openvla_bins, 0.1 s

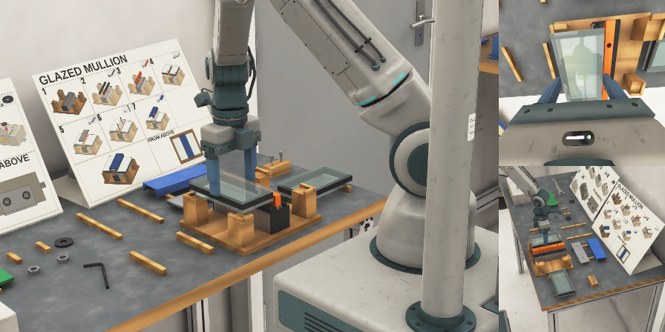R -31 30 1568, 3 93 36, 72 -27 64, 80. Base. Camera 1558, -3 -93 -36

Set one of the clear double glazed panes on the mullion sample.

128 128 129 128 128 128 161 128 128 128
